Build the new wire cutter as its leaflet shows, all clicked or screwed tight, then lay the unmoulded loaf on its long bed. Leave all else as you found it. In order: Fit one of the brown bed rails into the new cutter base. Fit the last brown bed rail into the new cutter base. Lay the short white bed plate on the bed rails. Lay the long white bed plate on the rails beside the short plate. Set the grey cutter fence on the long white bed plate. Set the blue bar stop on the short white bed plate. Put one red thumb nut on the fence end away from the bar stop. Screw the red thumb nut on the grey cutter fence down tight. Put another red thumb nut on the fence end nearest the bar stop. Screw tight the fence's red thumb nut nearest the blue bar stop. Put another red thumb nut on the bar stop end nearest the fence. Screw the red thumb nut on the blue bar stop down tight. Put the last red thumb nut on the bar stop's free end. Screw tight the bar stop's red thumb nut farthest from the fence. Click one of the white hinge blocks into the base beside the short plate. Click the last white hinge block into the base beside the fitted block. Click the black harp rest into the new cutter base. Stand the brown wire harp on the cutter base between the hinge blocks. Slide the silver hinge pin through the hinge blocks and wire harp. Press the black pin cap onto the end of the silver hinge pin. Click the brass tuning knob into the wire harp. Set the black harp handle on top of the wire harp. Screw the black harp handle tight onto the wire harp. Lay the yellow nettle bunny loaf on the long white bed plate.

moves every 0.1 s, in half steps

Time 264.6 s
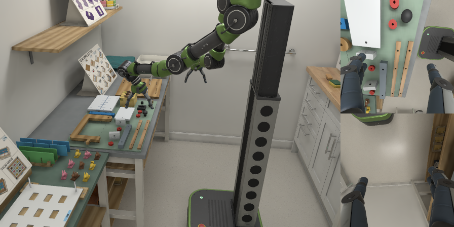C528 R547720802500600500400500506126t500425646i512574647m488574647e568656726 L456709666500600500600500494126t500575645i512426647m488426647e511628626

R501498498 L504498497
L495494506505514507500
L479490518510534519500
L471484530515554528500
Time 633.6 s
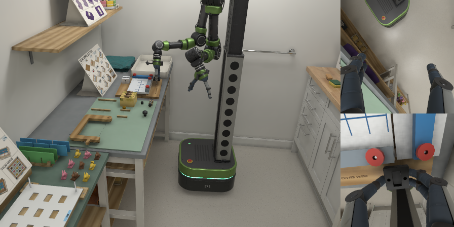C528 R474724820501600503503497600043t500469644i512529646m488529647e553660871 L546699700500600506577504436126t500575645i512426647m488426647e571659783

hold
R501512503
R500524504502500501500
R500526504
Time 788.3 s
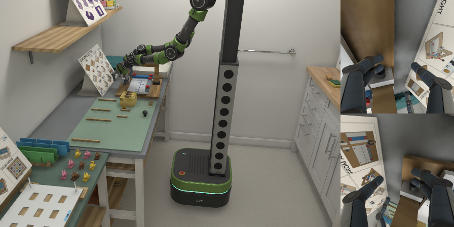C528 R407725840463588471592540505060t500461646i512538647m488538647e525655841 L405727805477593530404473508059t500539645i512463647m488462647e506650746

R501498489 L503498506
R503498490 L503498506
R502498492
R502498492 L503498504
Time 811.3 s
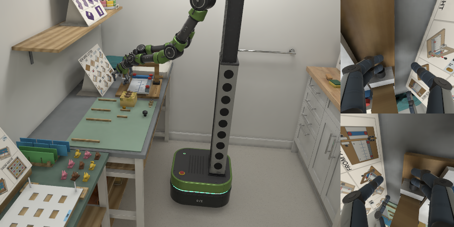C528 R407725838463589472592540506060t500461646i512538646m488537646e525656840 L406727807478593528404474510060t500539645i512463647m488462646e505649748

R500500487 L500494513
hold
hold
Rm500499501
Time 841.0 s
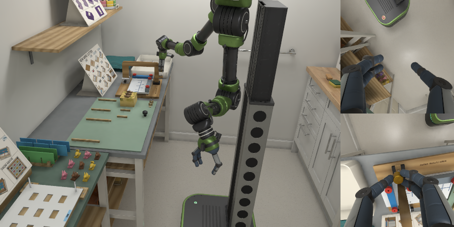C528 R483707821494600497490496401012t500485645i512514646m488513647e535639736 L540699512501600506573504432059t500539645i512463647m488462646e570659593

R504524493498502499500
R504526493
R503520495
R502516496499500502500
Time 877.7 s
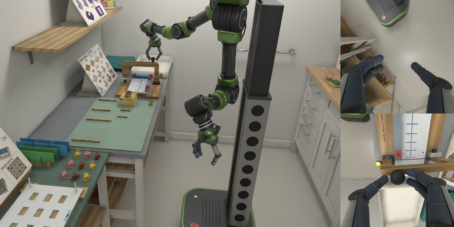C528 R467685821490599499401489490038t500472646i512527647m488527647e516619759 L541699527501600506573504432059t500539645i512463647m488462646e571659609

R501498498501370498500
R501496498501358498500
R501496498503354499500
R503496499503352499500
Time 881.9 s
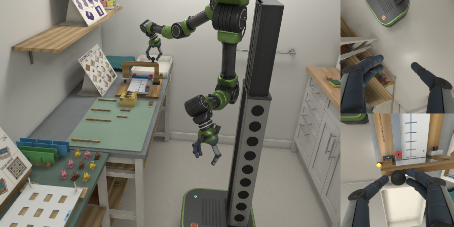C528 R467685820490600501401490503037t500472645i512527647m488527646e516618759 L541699527501600506573504432059t500539645i512463647m488462646e571659609

R501498498500452500500
R500496500500408500500
R500496500500374500500
R500496500500358500500
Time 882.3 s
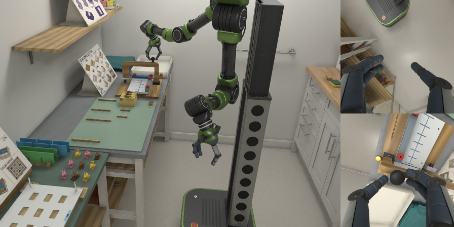C528 R467685820491599495412489454038t500472645i512527647m488527646e518624755 L541699527501600506573504432059t500539645i512463647m488462646e571659609

R503496499503354499500
R503496499503352499500
R503496499503354499500
R503498499503354499500
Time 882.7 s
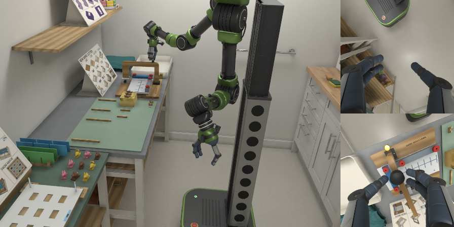C528 R467685820498599490477489403038t500472645i512527647m488527646e524634749 L541699527501600506573504432059t500539645i512463647m488462646e571659609

R501498498502354501500
R500498500502360501500t500504500i500495500m500496500
R499496502504400502500t500505500m500495500
R499496502504446502500i500495500
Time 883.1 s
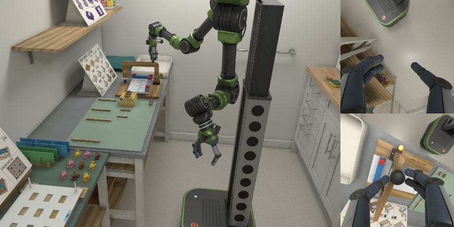C528 R466685821505600491546490412031t500475645i512523647m488523646e530639747 L541699527501600506573504432059t500539645i512463647m488462646e571659609

R503498499t500505500i500495500m500495500
Rt500505500i500495500m500495500
Ri500494500
Rt500501500i500499499m500500501
Rt500505498i500495498m500497499
Rt500510496i500492497m500493497
Rt500513495i500489496m500490496
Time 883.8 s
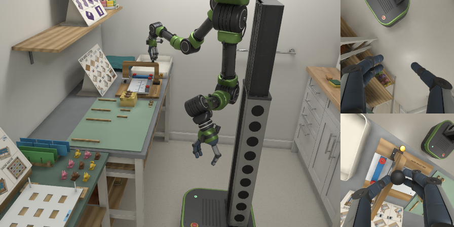C528 R466685821505600492550491414024t500479645i512520647m488519647e531639747 L541699527501600506573504432059t500539645i512463647m488462646e571659609

R503498499500506500500
R504498497500534500500i500489497
R504498497500566500500
R505498498500590500500
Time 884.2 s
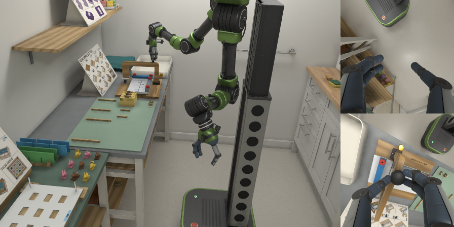C528 R467685821503600491536490407022t500480645i512520647m488519646e530639747 L541699527501600506573504432059t500539645i512463647m488462646e571659609

R505498498500600500500
R505498498500604500500
R505498498500606500500
R504498497500606500500
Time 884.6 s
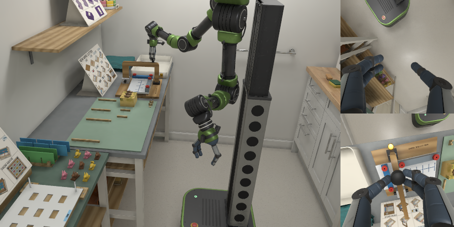C528 R467685820498599490478490403022t500480645i512520647m488519646e526635748 L541699527501600506573504432059t500539645i512463647m488462646e571659609

R504498497500606500500
R504498497501604498500
R504498497501604498500
R504498497500604500500
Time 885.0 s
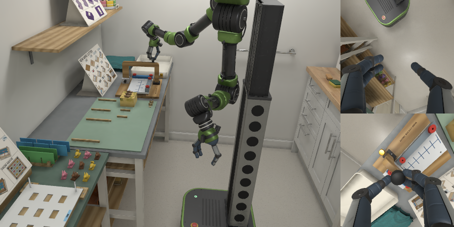C528 R467685820493600493426490433022t500480645i512520647m488519646e520629752 L541699527501600506573504432059t500539645i512463647m488462646e571659609

R502498496500606500500
R502498496500606500500
R502498496500600500500t500509497i500492497m500493498
R504498497500570500500t500503499i500497499m500498499
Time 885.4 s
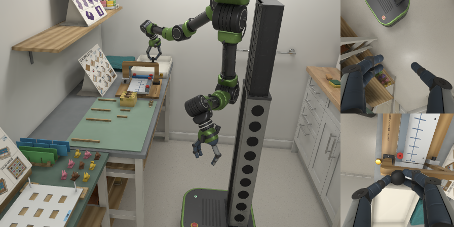C528 R467685820490599499401490487023t500480645i512520647m488519646e516620757 L541699527501600506573504432059t500539645i512463647m488462646e571659609

R504498497500538500500t500499500i500501500m500501500
Rt500498500i500502500m500502500
Rt500497500i500503500m500503500
Rt500496500i500504500m500504500
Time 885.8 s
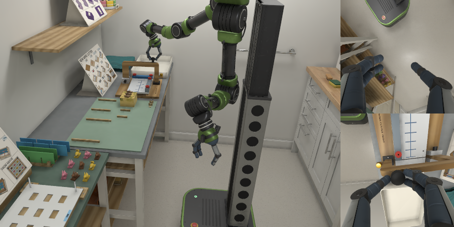C528 R467685820490600501401490504027t500477645i512522647m488521646e516618759 L541699527501600506573504432059t500539645i512463647m488462646e571659609

Rt500495500i500506500m500505500
Ri500504500m500504500
Rm500503500
Rt500499501
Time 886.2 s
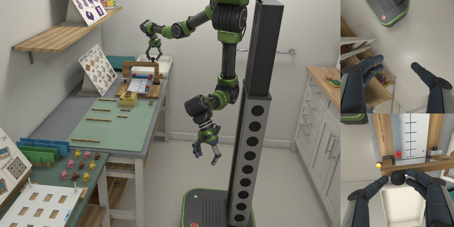C528 R467685820490600500401490504038t500472645i512527647m488527646e516618759 L541699527501600506573504432059t500539645i512463647m488462646e571659609

hold
hold
R501496498500452500500
R500496500500404500500
R500496500501370498500
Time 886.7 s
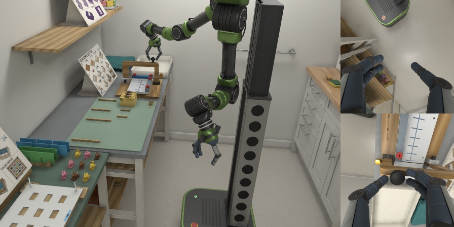C528 R467685820490599497405489472038t500472646i512527647m488527646e517621757 L541699527501600506573504432059t500539645i512463647m488462646e571659609

R501496498501358498500
R501496498503354499500
R503498499503352499500
R503498499503352499500
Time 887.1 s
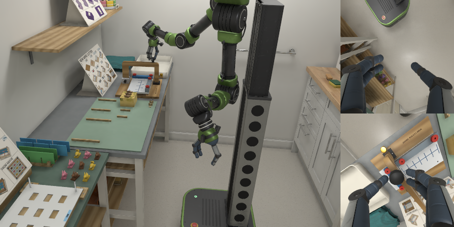C528 R466685820496599490457489410038t500472646i512527647m488527646e522632750 L541699527501600506573504432059t500539645i512463647m488462646e571659609

R502498501503354499500
R500498500502354501500
R500498500502362501500t500505500i500495500m500496500
R502496501504400502500t500506500
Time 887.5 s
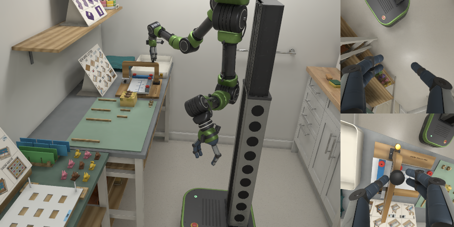C528 R466685820504599490537489408034t500474646i512525647m488525646e529638747 L541699527501600506573504432059t500539645i512463647m488462646e571659609

R502496501504446502500t500506500i500495500m500496500
Rt500506500i500495500m500496500
Rt500506500i500495500m500496501
Rt500501500i500499500m500496501
Rt500503499i500498499m500499500
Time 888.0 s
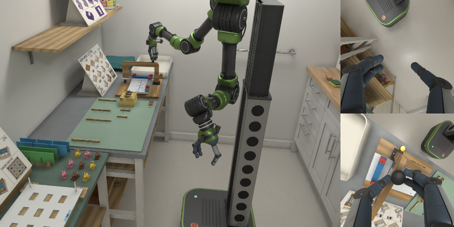C528 R466685821505600492550491414025t500479646i512521647m488521647e531639747 L541699527501600506573504432059t500539645i512463647m488462646e571659609

Rt500507497i500494498m500496498
Rt500513495i500491497m500493497
Rt500515494i500489496m500490496
R501496498500506500500t500514495
R504496497500534500500i500489497
R504496497500566500500m500491497
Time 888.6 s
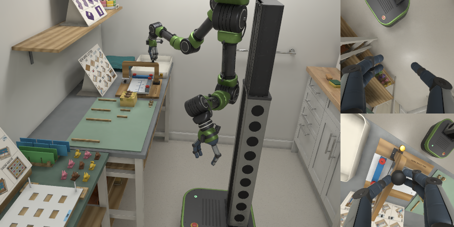C528 R466685821505600492546490412023t500481645i512520646m488520646e530639747 L541699527501600506573504432059t500539645i512463647m488462646e571659609

R505498498500590500500
R504498497500600500500
R504498497500604500500
R504498497502604501500
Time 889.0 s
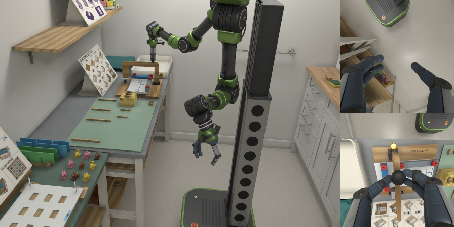C528 R467685820499599490493490401023t500481645i512521647m488521646e527636747 L541699527501600506573504432059t500539645i512463647m488462646e571659609

R504498497502606501500
R504498497501606498500
R504498497500606500500
R502498496500604500500
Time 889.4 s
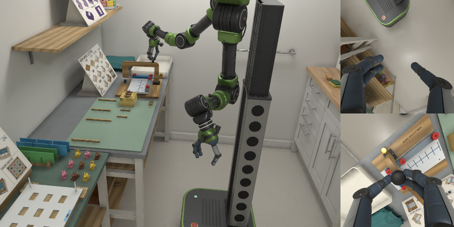C528 R467685820494600493437490423023t500481645i512521647m488521646e522631751 L541699527501600506573504432059t500539645i512463647m488462646e571659609

R502498496500604500500
R502498496500604500500
R500498496498606499500
R500498496498600499500t500510497i500492498m500493498
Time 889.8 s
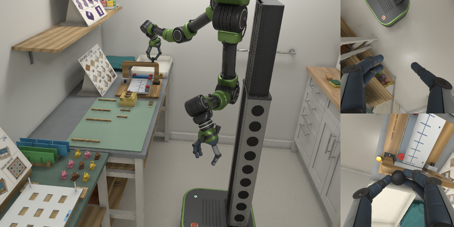C528 R467685820491600498404490472023t500481645i512520647m488520646e517623756 L541699527501600506573504432059t500539645i512463647m488462646e571659609

R500498496498572499500t500503499i500497499m500498499
Rt500499500i500501500m500501500
Rt500498500i500503500m500502500
R502498496t500498500i500504500m500504500
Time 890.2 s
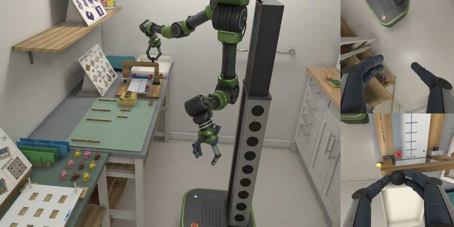C528 R467685820491600501400491503026t500478646i512521647m488521646e515617759 L541699527501600506573504432059t500539645i512463647m488462646e571659609

Rt500497500i500505500m500505500
Rt500494500i500505500
Ri500503500
Rt500497500
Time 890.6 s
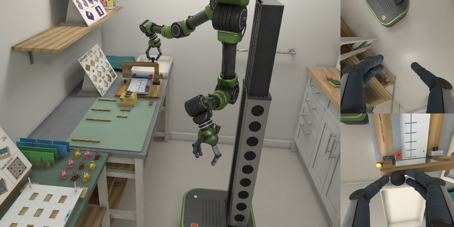C528 R467685820491600500400491503036t500473646i512527647m488526646e515617759 L541699527501600506573504432059t500539645i512463647m488462646e571659609

hold
R502498496502492501500
R501496498502454501500
R500496500500408500500
